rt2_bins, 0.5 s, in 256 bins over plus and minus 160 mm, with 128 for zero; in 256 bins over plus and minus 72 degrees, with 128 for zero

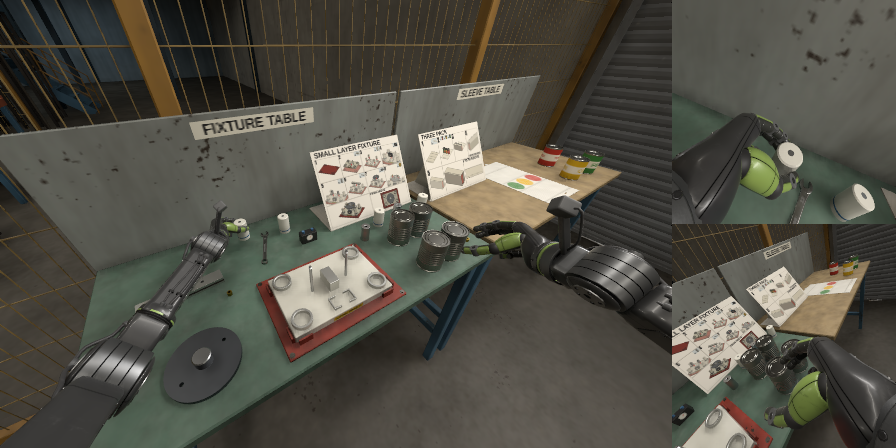R 514 -304 237, 56 60 -57, 74 -68 1, 65, tips 15 7 124, 23 86 125, 6 87 126, -10 40 66, -21 39 60. L 766 322 87, 75 -41 -52, -49 -87 -1, 33, tips 15 -23 124, 24 -70 125, 6 -72 125, -10 -41 58, -21 -40 53. Base. Camera 111 -1 582, 80 0 -60, 0 -100 0

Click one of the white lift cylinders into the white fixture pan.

0 128 128 128 128 128 128 84 128 128 128 128 128 128 128 128 128 128 128 128 128 128 128 128 127 142 128 128 128 206 128 128 128 128 128 128 127 129 128 127 127 128 127 127 127 128 128 128
